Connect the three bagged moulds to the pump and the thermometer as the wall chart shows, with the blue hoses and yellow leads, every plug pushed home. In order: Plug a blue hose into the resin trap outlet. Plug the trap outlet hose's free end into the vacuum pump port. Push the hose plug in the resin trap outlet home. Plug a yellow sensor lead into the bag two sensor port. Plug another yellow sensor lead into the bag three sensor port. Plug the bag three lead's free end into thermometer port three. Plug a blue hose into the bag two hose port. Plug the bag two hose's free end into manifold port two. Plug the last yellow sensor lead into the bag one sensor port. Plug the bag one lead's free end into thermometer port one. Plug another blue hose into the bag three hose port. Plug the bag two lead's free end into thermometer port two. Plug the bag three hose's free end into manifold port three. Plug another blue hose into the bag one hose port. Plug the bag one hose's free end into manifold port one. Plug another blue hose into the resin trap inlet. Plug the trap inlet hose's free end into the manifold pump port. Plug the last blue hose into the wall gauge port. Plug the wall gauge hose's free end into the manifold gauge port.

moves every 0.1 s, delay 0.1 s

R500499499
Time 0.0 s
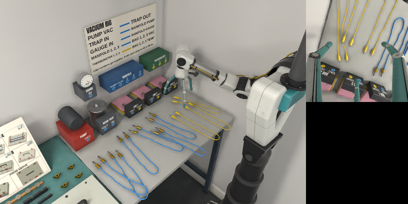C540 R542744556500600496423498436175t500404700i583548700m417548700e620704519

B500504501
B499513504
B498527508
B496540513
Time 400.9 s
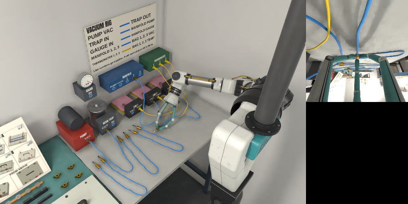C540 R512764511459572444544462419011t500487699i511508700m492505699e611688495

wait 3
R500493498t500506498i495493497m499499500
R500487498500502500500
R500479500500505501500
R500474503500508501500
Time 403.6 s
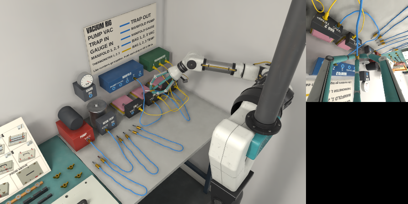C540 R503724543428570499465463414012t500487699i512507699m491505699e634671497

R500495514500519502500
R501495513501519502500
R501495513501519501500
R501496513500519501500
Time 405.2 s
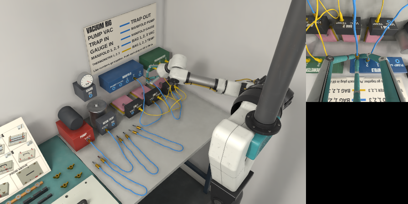C540 R495722568445567549417461461012t500487699i512507699m491505699e614691492

R493499506
R496498502
hold
hold
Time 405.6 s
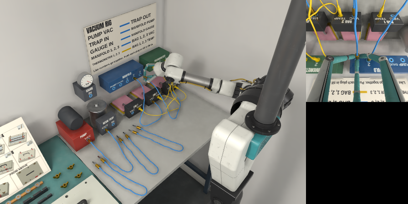C540 R492722571446567550416461462012t500487699i512507699m491505699e609691492

hold
hold
hold
R500499498500500499500
R500499499499500499500
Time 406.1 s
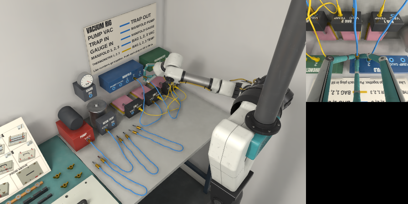C540 R491722571446567550416461462012t500487699i512507699m491505699e609691492

R499499500
R498498501
R498498501
R498498501
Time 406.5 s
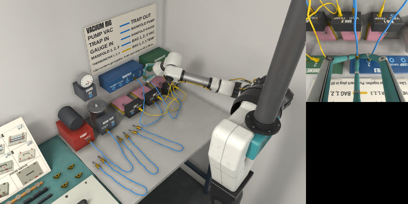C540 R491722572446568549416461462012t500487699i512507699m491505699e608691493

R498499501
R497498501
R497498501
R497498501
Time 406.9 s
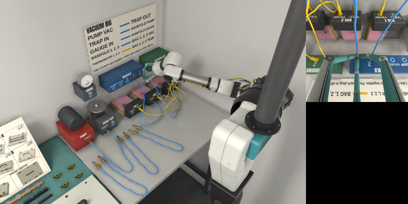C540 R490722572446568549416461462012t500487699i512507699m491504699e607691493

R497498501t500504499i495495498m502499499
R497498501
R497498502
R497498502
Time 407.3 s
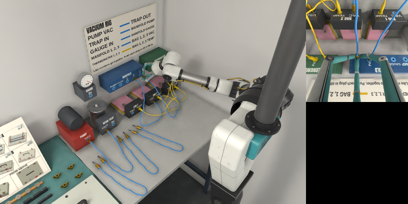C540 R489722573446568549416461462011t500487699i512508699m492504698e606690493

R497498501
hold
hold
hold
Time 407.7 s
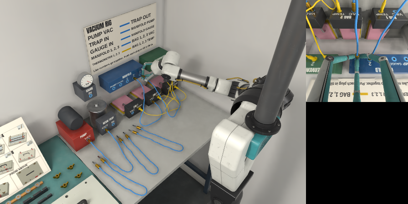C540 R489722574446568549416461462011t500487699i512507699m493504698e605690493

Rt500504499i496496499
Rt500501500i499499500
Rt500499500i501500500m499500500
Rt500499500i501501500m498501500
Rt500498499i501501499
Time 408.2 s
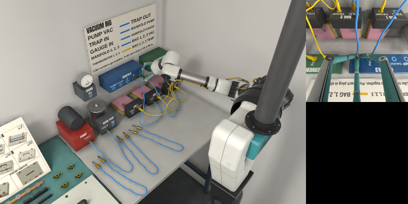C540 R488722574446568549416461462012t500486699i513508700m493504698e604690493

Rt500497500i502501500m497502500
Rt500496500i503502500m496502500
Ri503501500m494504501
hold
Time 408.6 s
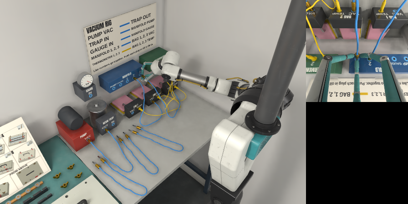C540 R488722574446568549416461462020t500482699i516510700m488506698e604690493

Rt500499500m497503501
hold
R501499498502500501500m499501500
R501501497504500504500
R502503496507500507500m499500500
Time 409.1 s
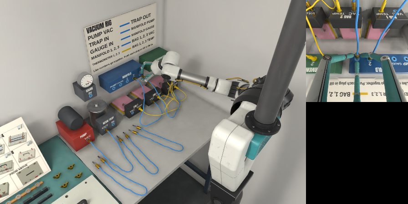C540 R488722574446568550416461462025t500481699i517510699m484509699e605690493

R503504495510500509500
R503505494511500510500
R503505494512500511500
R503505494512500512500
